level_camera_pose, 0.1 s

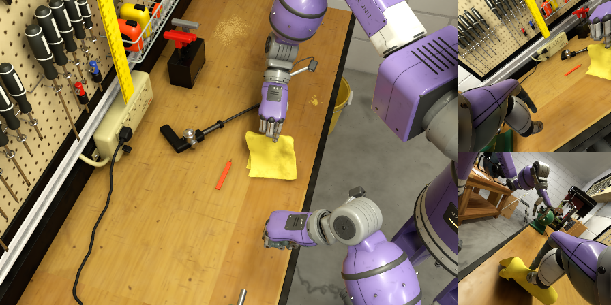R 97 957 764, -6 97 -24, -20 -25 -95, 0, tips 15 31 124, 18 46 124, 6 45 63, -10 44 55. L 93 922 462, -9 100 3, 94 9 -34, 10, tips 15 -29 124, 15 -64 125, 7 -44 74, -10 -40 66. Camera 1062, -1 80 60, 100 2 0
R524739441494597476480475405000t500500500i500500500m500500500r500500500 L523730366491600503594509466010t500500500i500500500m500500500r500500500

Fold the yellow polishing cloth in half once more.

R523731433496598483480482404000t501509498i501491496r500499500 L523730365491600503594509466010r500501500
